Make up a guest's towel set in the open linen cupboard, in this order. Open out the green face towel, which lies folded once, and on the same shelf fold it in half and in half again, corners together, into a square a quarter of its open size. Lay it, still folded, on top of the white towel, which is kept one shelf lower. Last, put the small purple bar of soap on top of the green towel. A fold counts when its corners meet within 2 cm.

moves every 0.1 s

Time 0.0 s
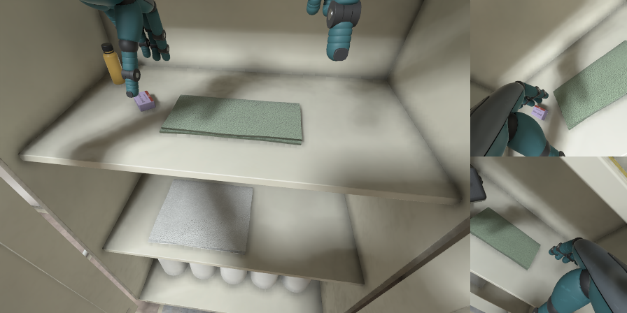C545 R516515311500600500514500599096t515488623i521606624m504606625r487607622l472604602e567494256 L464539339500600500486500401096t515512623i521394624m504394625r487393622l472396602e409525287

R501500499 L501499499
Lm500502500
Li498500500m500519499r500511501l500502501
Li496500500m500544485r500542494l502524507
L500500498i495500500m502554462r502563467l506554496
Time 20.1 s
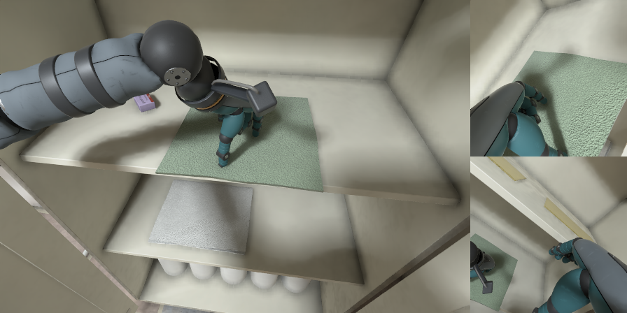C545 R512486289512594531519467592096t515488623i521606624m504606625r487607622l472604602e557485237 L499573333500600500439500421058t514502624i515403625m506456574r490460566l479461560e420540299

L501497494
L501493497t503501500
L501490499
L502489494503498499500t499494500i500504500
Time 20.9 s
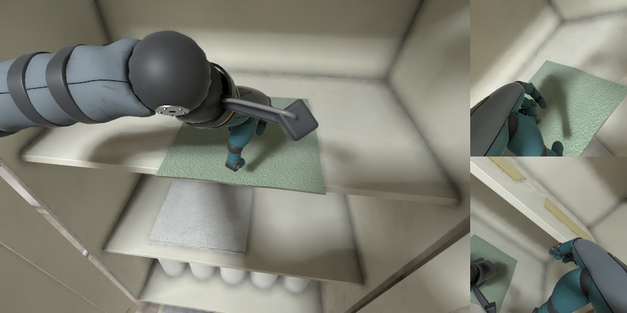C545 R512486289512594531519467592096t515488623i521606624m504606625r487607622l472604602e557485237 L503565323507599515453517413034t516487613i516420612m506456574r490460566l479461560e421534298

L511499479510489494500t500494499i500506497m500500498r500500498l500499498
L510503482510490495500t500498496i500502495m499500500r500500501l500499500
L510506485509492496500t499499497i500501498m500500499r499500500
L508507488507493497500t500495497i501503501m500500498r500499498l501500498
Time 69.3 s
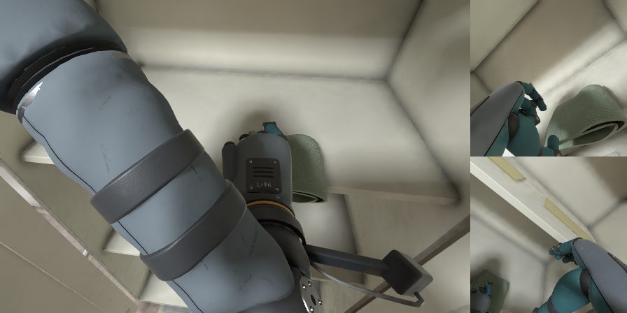C545 R512486289512594531519467592096t515488623i521606624m504606625r487607622l472604602e557485237 L507565311502579561497562421023t515480609i517427608m506457571r490460563l479460557e459502286

Lt501503497i500496499m500500502r500500502l500500501
Lr500500502
Lr500500502
L500500500t500502500r500500501
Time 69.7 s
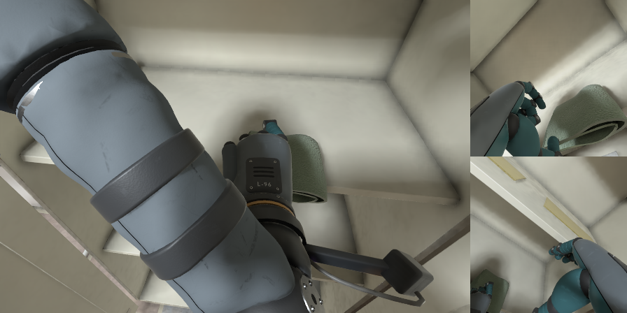C545 R512486289512594531519467592096t515488623i521606624m504606625r487607622l472604602e557485237 L507565311502579561497561421030t516484607i516422608m506457574r490460565l478460559e459502286

Ll501501501
hold
L499500499
hold
L499503499
L499510500
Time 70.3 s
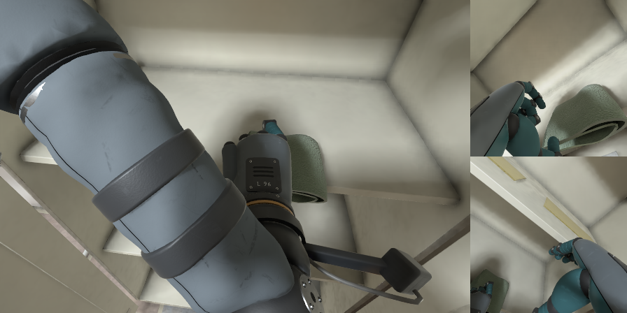C545 R512486289512594531519467592096t515488623i521606624m504606625r487607622l472604602e557485237 L507566311502579561497561421030t516484607i516422608m506457574r490460566l479461560e459502287

L499515500
L499518499
L499518499e512518510
L499518499e508523515
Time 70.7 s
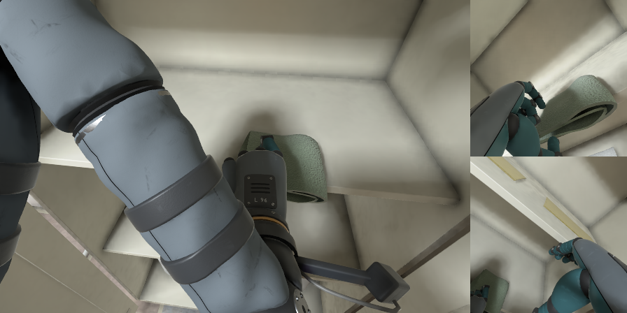C545 R512486289512594531519467592096t515488623i521606624m504606625r487607622l472604602e557485237 L507573312502579561497561421030t516484607i516422608m506457574r490460566l479461560e464507290

L500515502e503524516
L501509509e497518512
L501504514e494505504
L501501517e494497498
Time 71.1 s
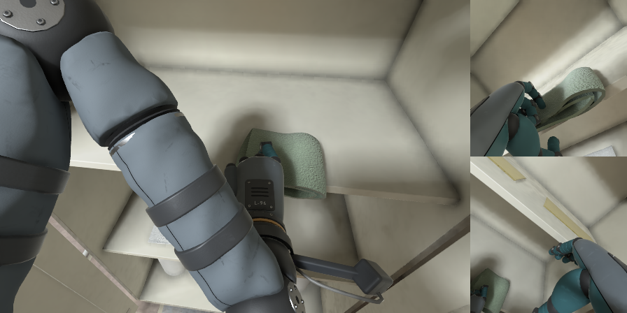C545 R512486289512594531519467592096t515488623i521606624m504606625r487607622l472604602e557485237 L507578315502579561497561421030t516484607i516422607m506457574r490460566l479461560e464514295

L501497514e493495497
L501492508e493494497
L500489503m500500501
L500490500
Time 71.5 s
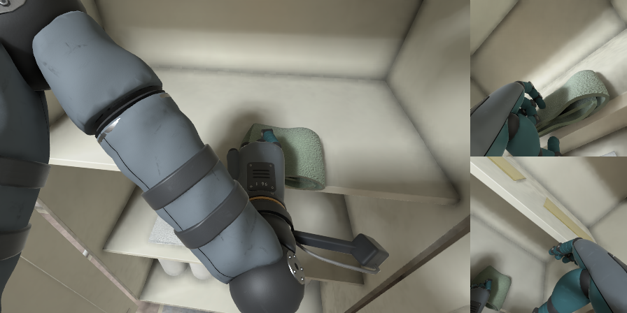C545 R512486289512594531519467592096t515488623i521606624m504606625r487607622l472604602e557485237 L508575320502579561497561421030t516484607i516422607m506457574r490460566l479461560e460511294

L499492499
hold
hold
Lt500498499i500502500
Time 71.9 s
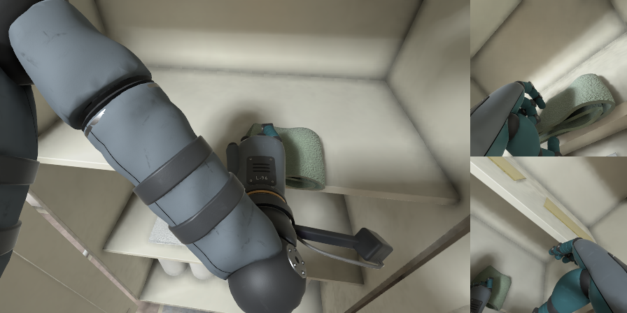C545 R512486289512594531519467592096t515488623i521606624m504606625r487607622l472604602e557485237 L508573320502579561497561421030t516484607i516422607m506457575r490460566l479461560e459510293

Lt500495499i500505500
hold
Lt501496500i501505500
Lt501497500i501505500
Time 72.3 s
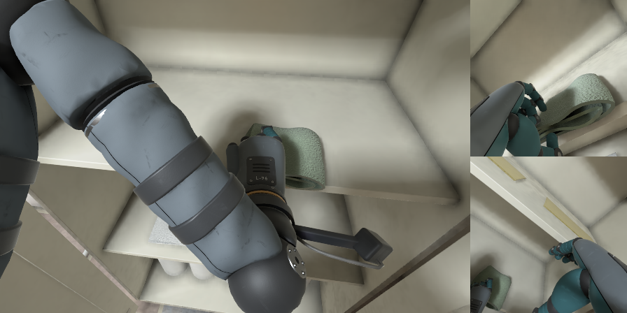C545 R512486289512594531519467592096t515488623i521606624m504606625r487607622l472604602e557485237 L508573320502579561497561421022t517479606i517428607m506457575r490460566l479461560e459510293

Li500505500
Lt500498500i500505500
Lt500498500i500505500
Lt500497500i500505500
